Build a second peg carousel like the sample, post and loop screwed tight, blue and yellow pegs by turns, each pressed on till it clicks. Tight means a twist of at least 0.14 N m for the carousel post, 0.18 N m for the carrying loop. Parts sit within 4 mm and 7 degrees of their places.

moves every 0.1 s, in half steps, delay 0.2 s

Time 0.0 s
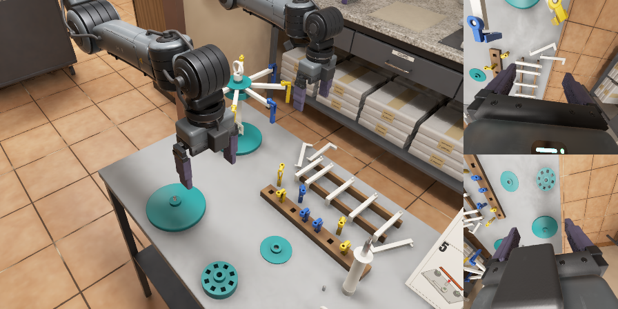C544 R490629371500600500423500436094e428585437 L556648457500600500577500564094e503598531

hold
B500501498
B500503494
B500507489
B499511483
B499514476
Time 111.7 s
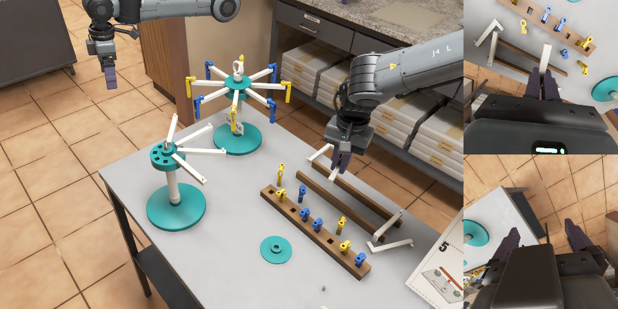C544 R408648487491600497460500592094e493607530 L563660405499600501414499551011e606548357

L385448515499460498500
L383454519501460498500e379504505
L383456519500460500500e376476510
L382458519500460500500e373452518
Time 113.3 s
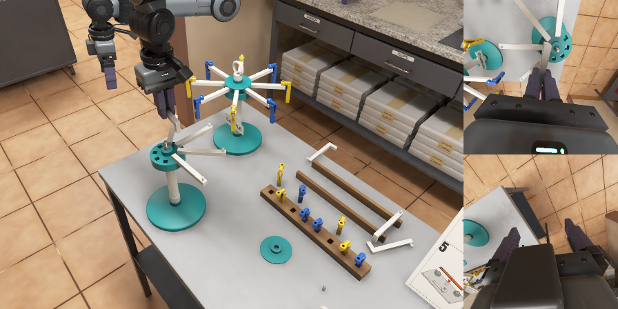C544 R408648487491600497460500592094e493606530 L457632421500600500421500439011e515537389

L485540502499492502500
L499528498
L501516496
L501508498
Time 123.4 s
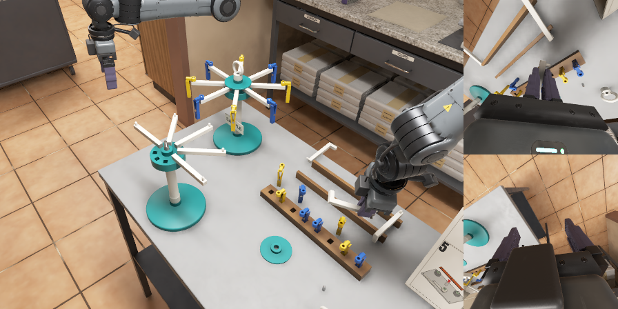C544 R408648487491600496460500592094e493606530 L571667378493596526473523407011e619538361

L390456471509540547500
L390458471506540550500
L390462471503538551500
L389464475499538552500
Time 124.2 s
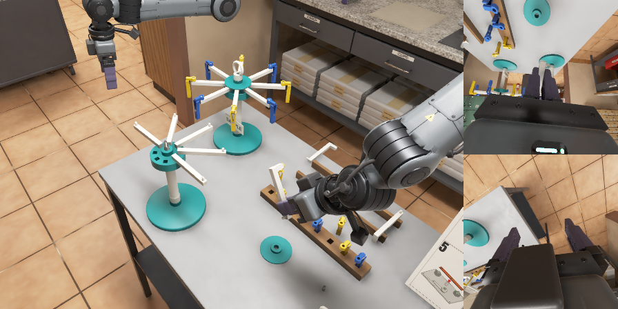C544 R408648487491600497460500592094e493606530 L522649366450573547420483442011e608544357

L383472492487524557500e442530493
L384474498485522556500e435534495
L384476505483518557500e435544499
L385482515483514557500e433554507
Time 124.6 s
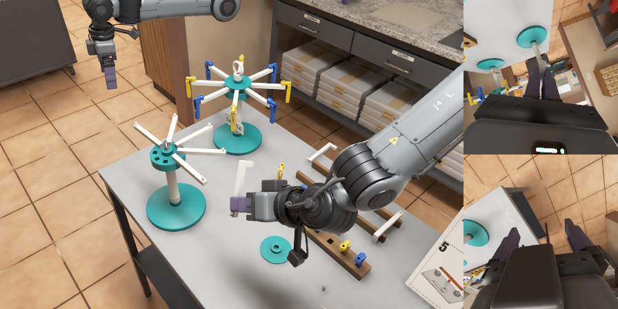C544 R408648487491600497460500592094e493606530 L497642363433552553426444463011e595551355

L384484524483512556500
L385484534481508555500
L389488544480506552500
L393494556481502551500
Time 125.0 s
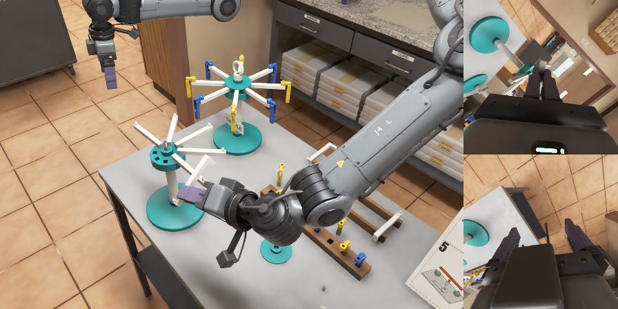C544 R408648487491600497460500592094e493606530 L474638367423532555450417478011e583560357

L397498563481500549500
L412502570483498543500
L428506566485496537500
L454514547491496524500
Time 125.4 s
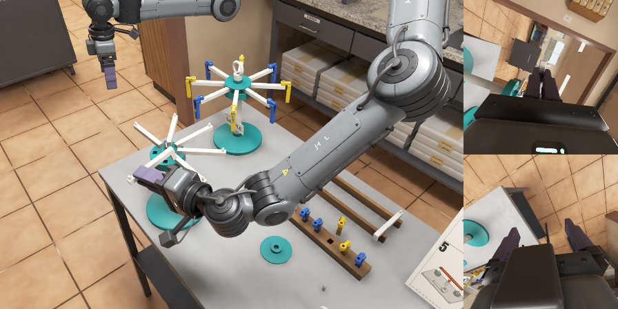C544 R408648487491600497460500592094e493606530 L449637381416507554488401495011e564579368

L477518527495496511500
L493516508497498503500
L498510501
L500506500
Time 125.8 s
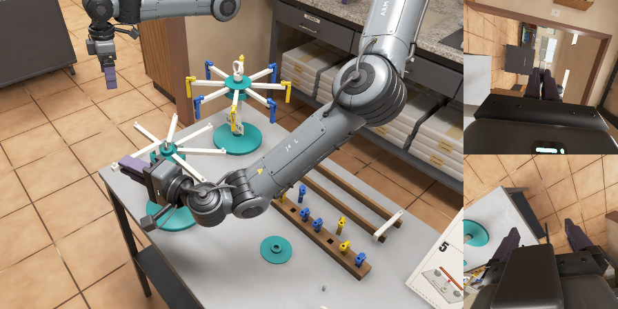C544 R408648487491600497460500592094e493606530 L442640388415500552500400501011e557586375

L500506500
hold
hold
hold
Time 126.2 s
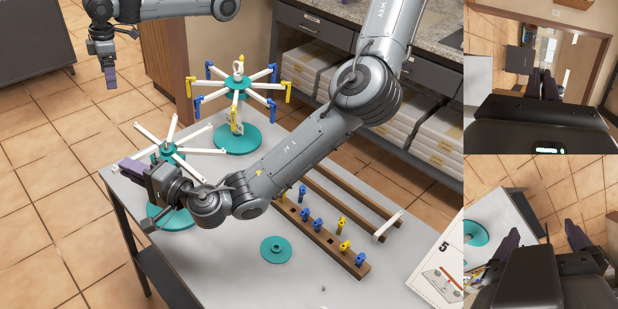C544 R408648487491600497460500592094e493606530 L442641388415500552500400501011e557587376

L501502498502500501500
L501506498501500502500
L500510500501498502500
L498508499
L498508499
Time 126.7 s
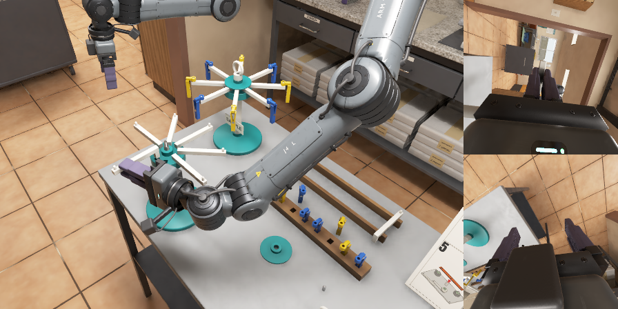C544 R408648487491600497460500592094e493606530 L442642388415499552501400500011e556589378

L500510500
L499512502
L500510500
L500510500
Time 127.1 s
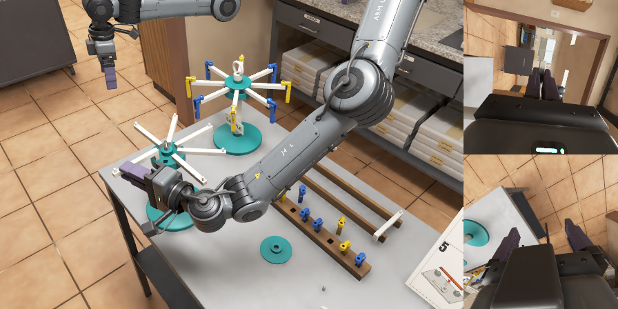C544 R408648487491600497460500592094e493606530 L442644388414499552501400499011e555591380

L500510500
L500510500
L500510500
L500508500
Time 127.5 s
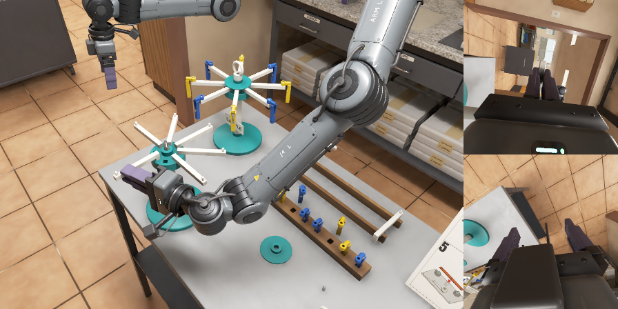C544 R408648487491600497460500592094e493606530 L442646388414499552501400499011e554593382

hold
hold
hold
L500500500500502500514
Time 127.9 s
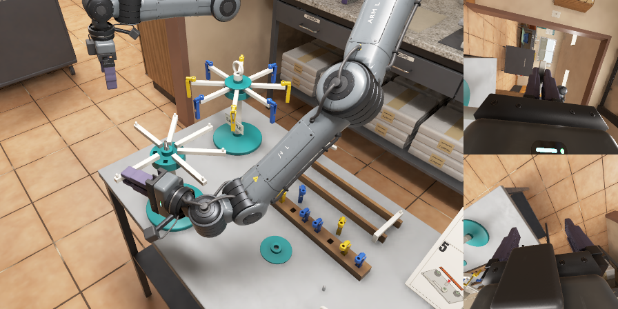C544 R408648487491600497460500592094e493606530 L442648387414499551501400499011e553593384

L500500500500502500513
hold
hold
hold
hold
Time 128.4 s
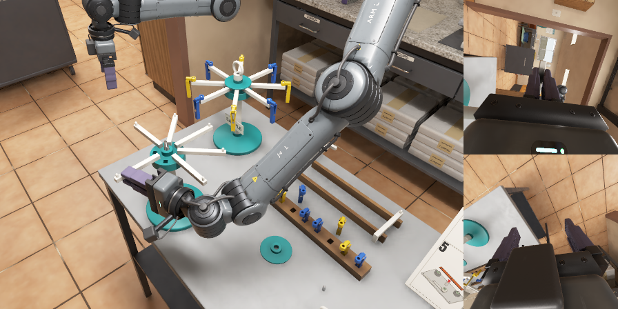C544 R408648487491600497460500592094e493606530 L442648388415499552501400499018e553593384

hold
hold
L507500496
L517498491500500500505
L530490482
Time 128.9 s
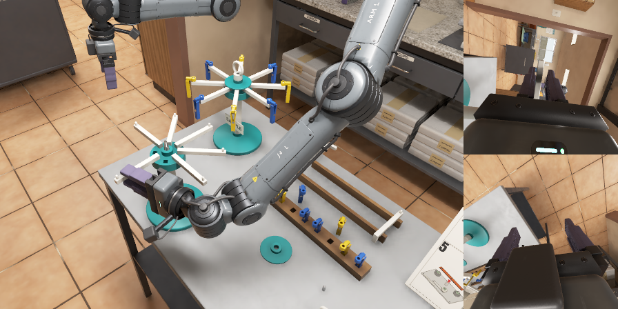C544 R408648487491600497460500592094e493606530 L442648387415499552501400499024e553593384

L543478475498500501500
L564460469492500500500
L585448469490500499497
L602450472488500498500e590412423
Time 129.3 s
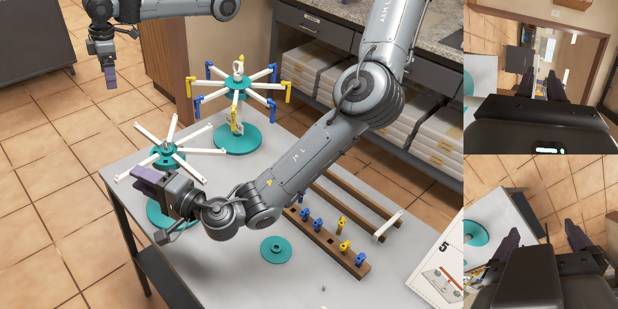C544 R408648487491600497460500592094e493606530 L450644383415500552501400501029e560590378

L614462482485502495500e590410437
L622474491483502493500e595412454
L626486498481502492500e593420470
L629500508480504490500e589424481
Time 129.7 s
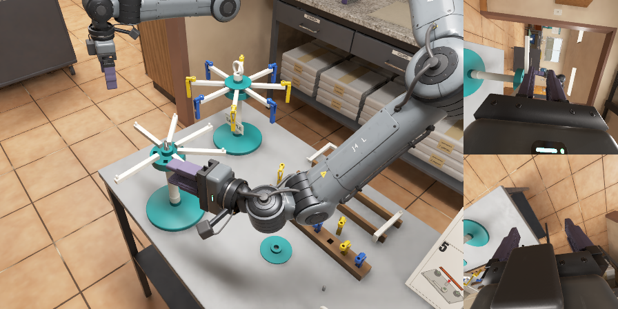C544 R408648487491600496460500592094e493606530 L477634378414510551497401514026e585567359

L628508513479504485500
L626518519478504483500
L624526525477504480500
L623534529476506476500
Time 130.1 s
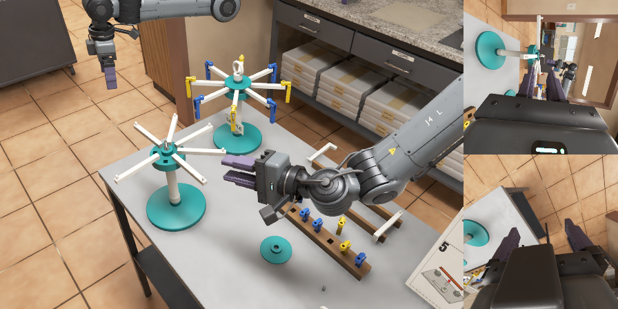C544 R408648487491600496460500592094e493607530 L505636381417526549487405529026e605551357

L620538530475506472500
L619544530474506469500
L619548530472506469500
L617552529472506467500
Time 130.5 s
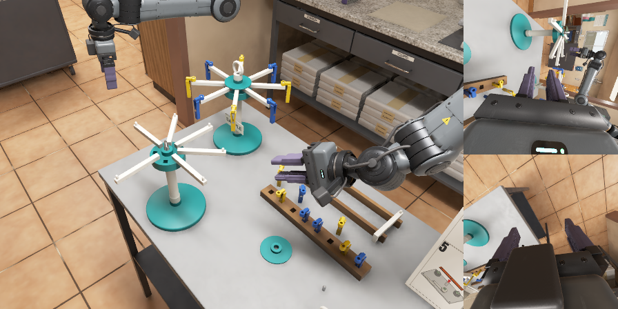C544 R408648487491600496460500592094e493607530 L531644388427552544470417547026e619539361

L613556526474504463500
L613560522472504460500e520482510
L613562520472504460500
L611564513472504460500
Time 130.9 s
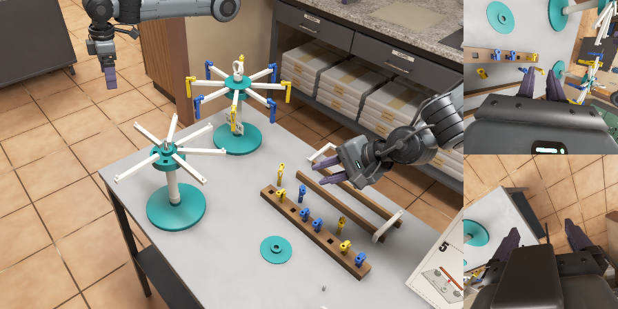C544 R408648487491600496460500592094e493606530 L557656393446578533451440563026e625532364

L611566504473504458500
L609568493473502458500
L605570484475502459500
L597566471478502462500
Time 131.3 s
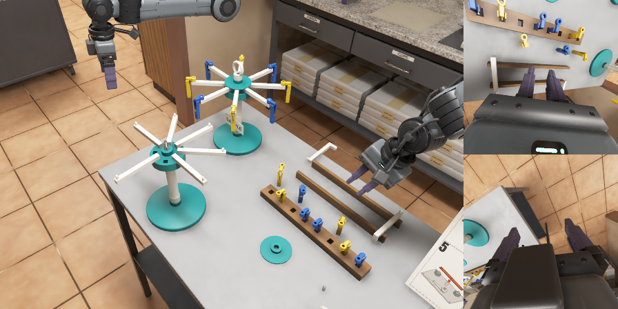C544 R408648487491600497460500592094e493606530 L581671395474595516439471574026e623535363

L581558462480500469500
L554544466486500477500
L529530480491500487500
L511520491495500494500
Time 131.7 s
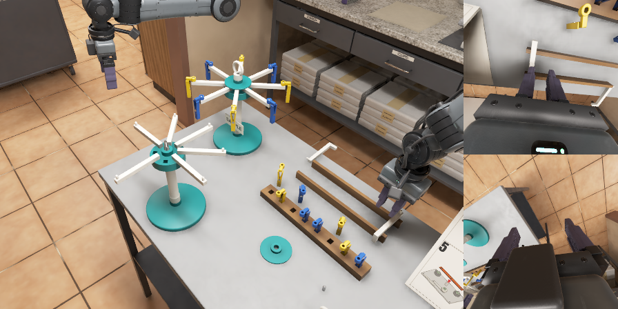C544 R408648487491600497460500592094e493606530 L599683388497600502436496577026e617543360

L503512497
L498506499
L498504499
L500502500
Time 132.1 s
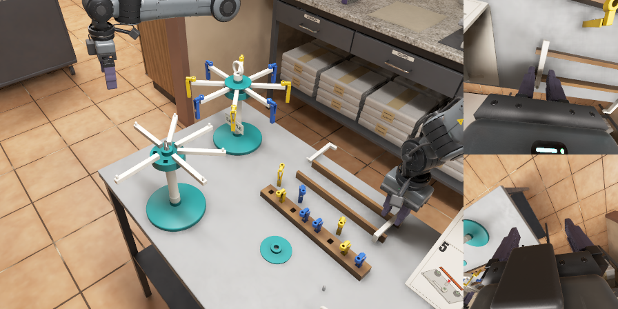C544 R408648487491600497460500592094e493606530 L601686387499600500436499577026e616546360

hold
hold
L500512500
L500524500499500498500
L499530502
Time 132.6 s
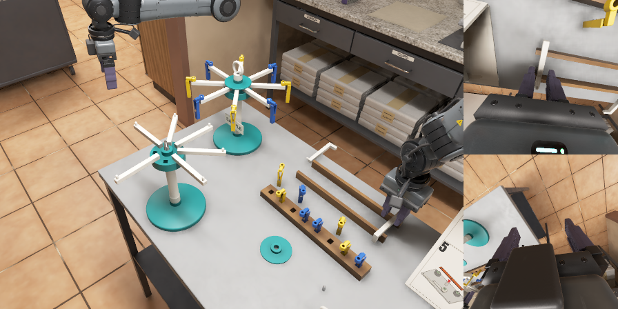C544 R408648487491600497460500592094e493606530 L601687387499600500436499577026e615546360

L500530500500500500500
L502526501
L500518500
L500508500
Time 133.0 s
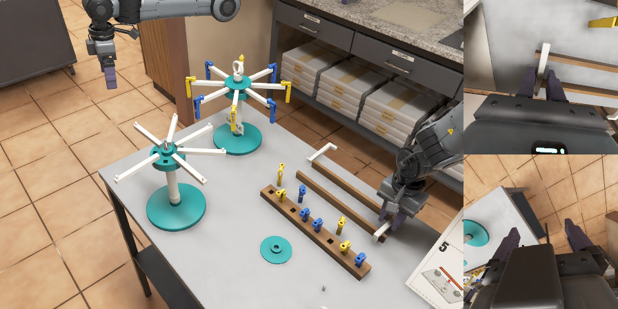C544 R408648487491600497460500592094e493606530 L601693387500600500436500577026e611553360

hold
hold
L500500500500500500474
hold
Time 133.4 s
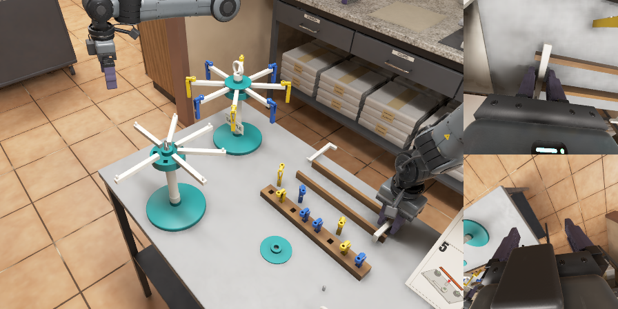C544 R408648487491600497460500592094e493606530 L601695387500600500436500577026e611554360

hold
hold
hold
hold
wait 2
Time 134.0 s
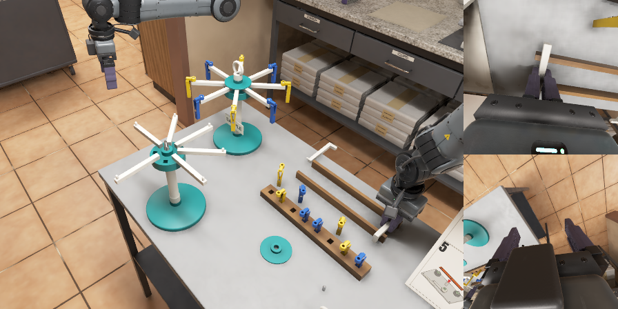C544 R408648487491600497460500592094e493606530 L601695387500600500436500577011e611554360

L500492500
L500482500
L500464500
L496446501500496500500
L484424499500486500500
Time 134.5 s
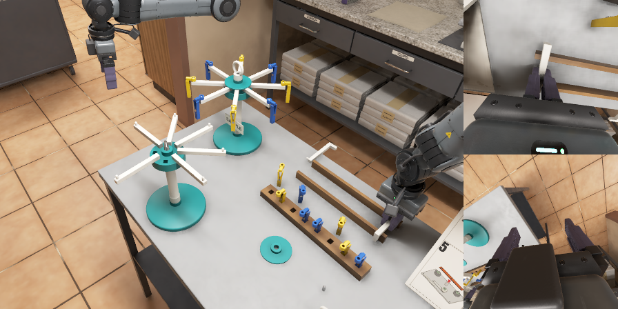C544 R408648487491600497460500592094e493606530 L601692387500600500436500577011e613550360

L468406503500476500500
L450402508500468500500e547434516
L434406509500464500500
L419414511502462501500
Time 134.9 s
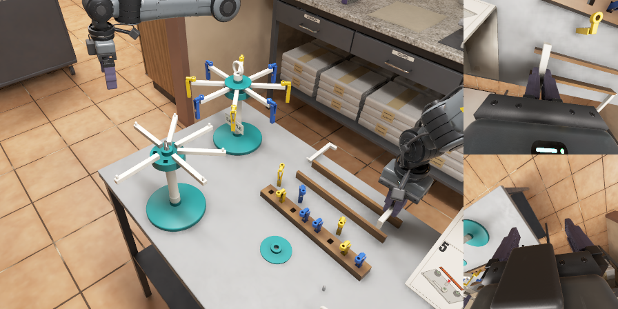C544 R408648487491600496460500592094e493606530 L596674387500600500427500568011e622535362

L412420513502460499500
L404426513501458498500
L402432512500456500500
L400436514500456500500
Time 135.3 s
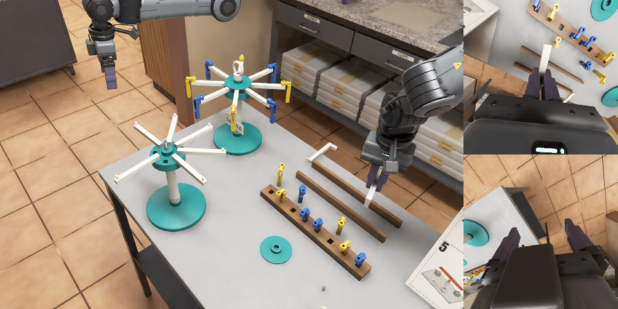C544 R408648487491600497460500592094e493606530 L581657390500600500412500547011e625531364

L395440514501454498500
L392444513501452498500
L391446515501452498500
L391450515501452498500
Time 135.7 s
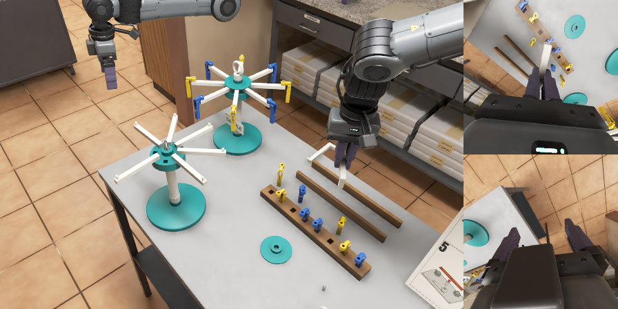C544 R408648487491600497460500592094e493606530 L556641393499600501401499511011e610540358

L388452516498452499500e382526483
L388456516500452500500e375498491
L387460516500452500500e375474498
L387462516500452500500e377452507
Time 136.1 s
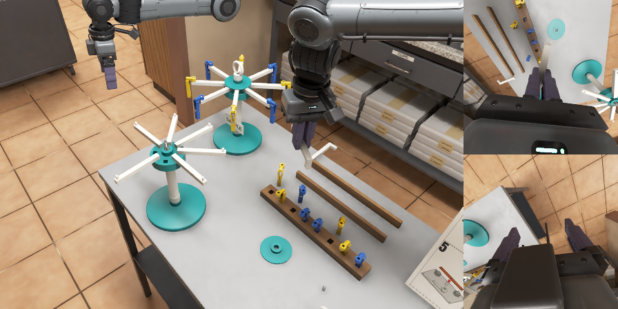C544 R408648487491600497460500592094e493606530 L532630396500600500403500475011e585545354

L388466516500452500500e385442515
Re500496500 L387470516500452500500e389434527
L385474515500454500500e392428538
L385478515500454500500e398434548
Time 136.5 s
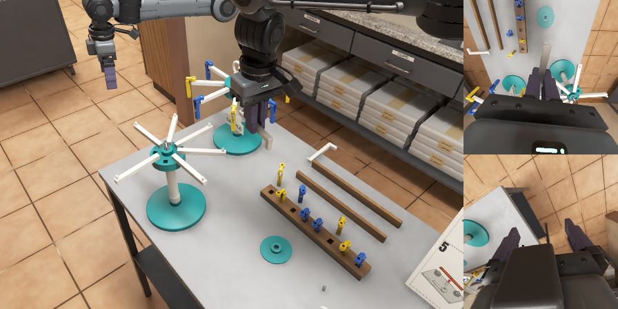C544 R408648487491600497460500592094e493606530 L507622399500600500419500442011e559533357

L383482515499454502500e404446556
L380490516499456502500e406470561
L382498517499456502500e412494563
L384510517499458502500
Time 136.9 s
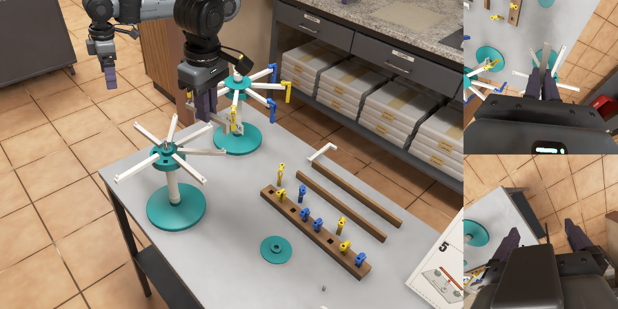C544 R408648487491600497460500592094e493606530 L481618402500600500444500417011e537522369

L384522517501460502500
L393544516502462501500
L406564513500464500500
L434580509498468501500
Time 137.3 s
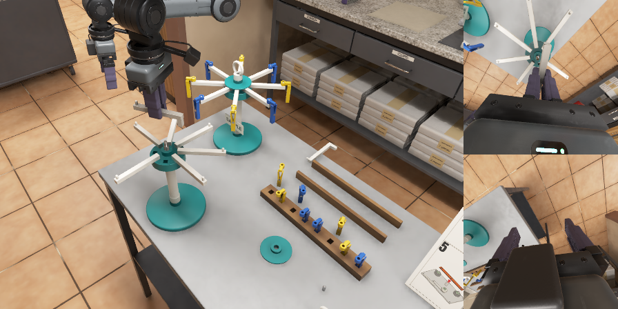C544 R408648487491600497460500592094e493607530 L458620405500600500470500405011e523525380

L461584505499474502500
L483568501499484502500
L496546501500492500500
L501528498500496500500
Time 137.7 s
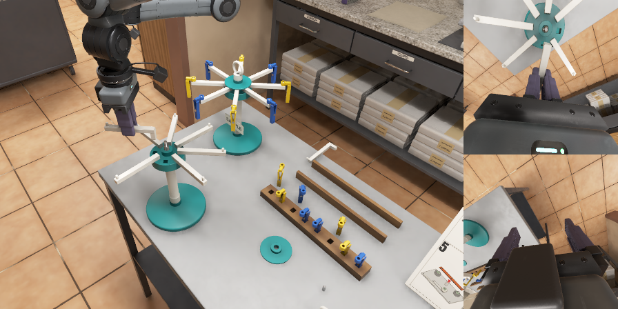C544 R408648487491600497460500592094e493607530 L442637407500600501495501400011e510541397

L502516499
L501506498
L500504500
hold
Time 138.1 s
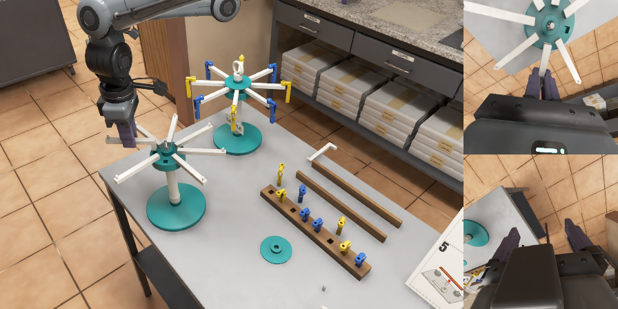C544 R408648487491600497460500592094e493607530 L442643407500600500498500400011e509543398

hold
hold
L500502500
L500506500
L500510500
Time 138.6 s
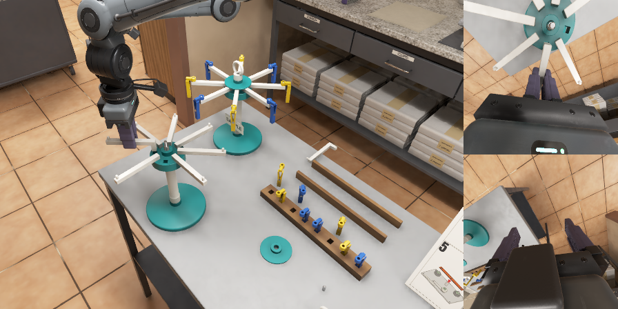C544 R408648487491600497460500592094e493607530 L442643407499600500498500400011e509544398

L500510500
L500510500
L500510500
L500510500
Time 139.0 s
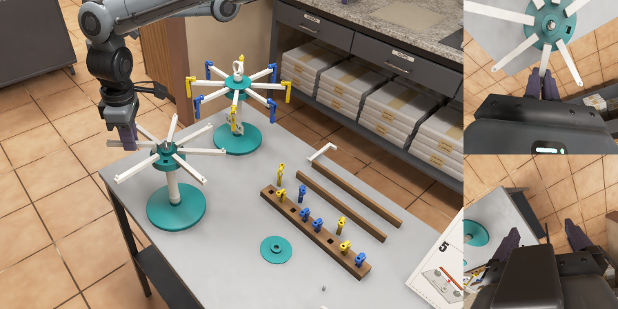C544 R408648487491600497460500592094e493607530 L442645407500600500498500400011e509545399

L500510500
L500510500
L500510500
L500510500
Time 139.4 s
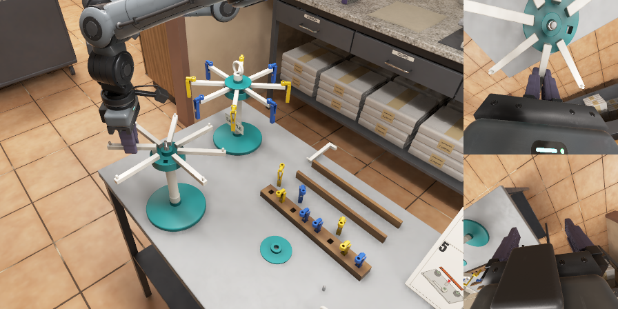C544 R408648487491600497460500592094e493607530 L442647407500600500498500400011e509547400

L500510500
L500508500
hold
hold
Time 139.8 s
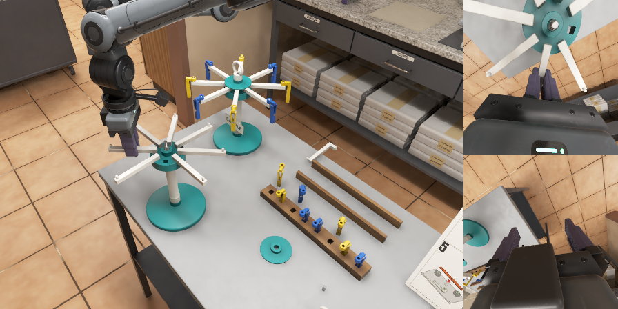C544 R408648487491600497460500592094e493607530 L442650407500600500498500400011e509548400

L500500500500500500514
L500500500500500500513
hold
hold
hold
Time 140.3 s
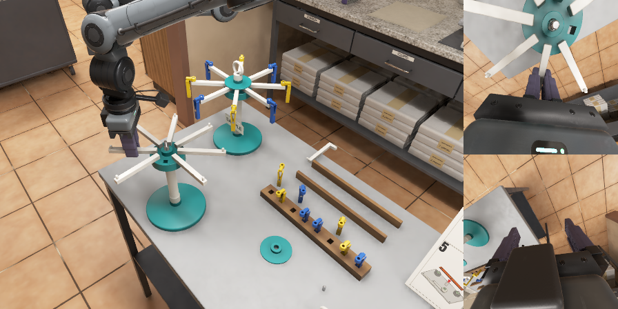C544 R408648487491600497460500592094e493607530 L442650407500600500498500400018e509548401

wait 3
L500492500
L500480500500500500505
L502462499501500498500
L512450502501498496500
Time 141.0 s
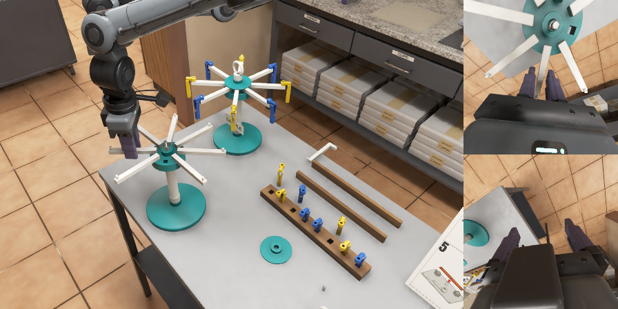C544 R408648487491600497460500592094e493607530 L442649407500600500498500400024e509547400

L542444506504492495500
L578448511507488492500e546462424
L605468513510486488497e555464421
L619494519510484486500e556480425
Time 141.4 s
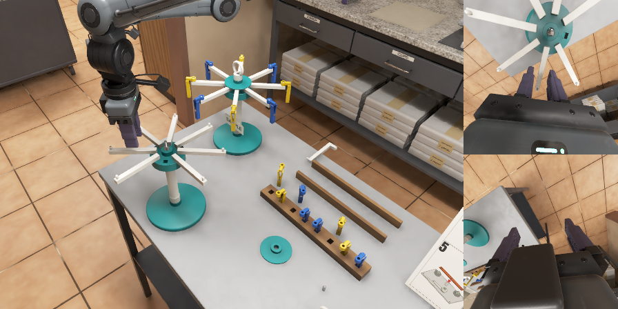C544 R408648487491600497460500592094e493606530 L448638408502600502502502400029e515539389

L625514523511482485500e560504434
L627524524511480485507e558516440
L625532523512480483500
L622538524512480481500
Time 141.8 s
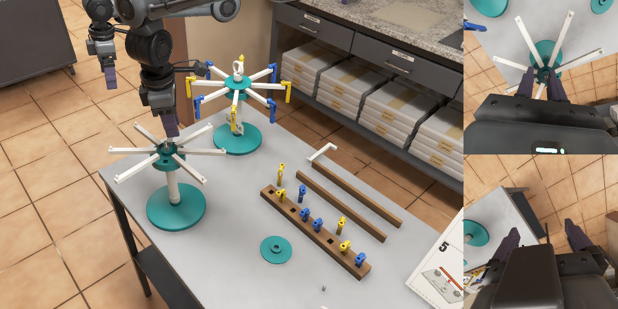C544 R408648487491600496460500592094e493607530 L470636412509599509513508401029e525537377

L619540528510480480500
L619542530510480480500e551534469
L617546529510480480500e552536474
L614548530508480480500e553546478
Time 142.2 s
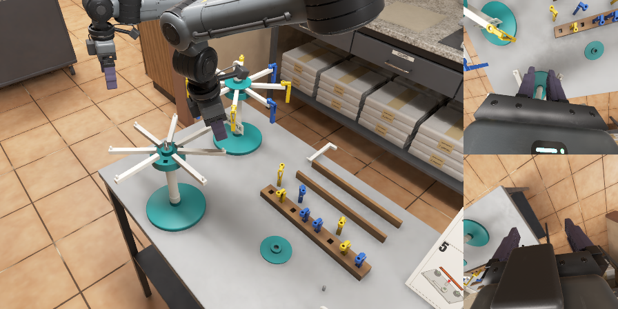C544 R408648487491600496460500592094e493606530 L497644418520596519529513405026e537544368

L609550533508480480500
L609554535508482480500
L606556536506482479500
L603558539506482479500
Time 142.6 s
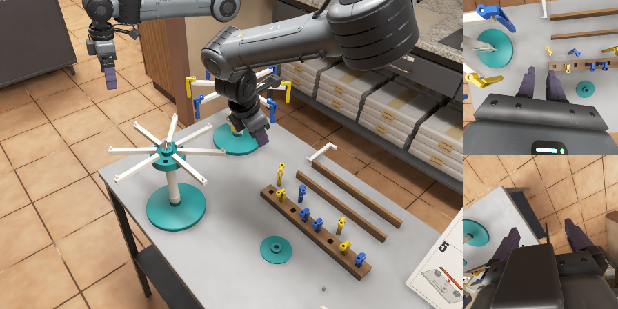C544 R408648487491600496460500592094e493607530 L522654425530591529545513412026e549554363

L600562543506484481500e527548506
L595566545504484480500e519552514
L584572553504484480500e510558522
L574574560503486482500
